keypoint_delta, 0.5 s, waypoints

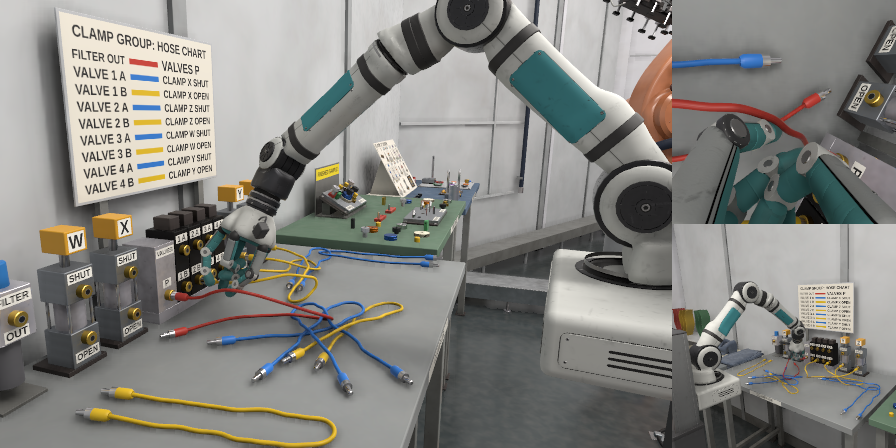R -199 309 877, -40 88 -26, -75 -15 64, 23, tips 0 -17 147, -20 7 93, 16 21 146, -9 13 147, 12 4 124. Base. Camera 393, 0 22 98, 100 -1 0

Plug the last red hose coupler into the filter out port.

R456504476499501502505503496t500502499i500500501m500500500r500500500l500500500 B500500500
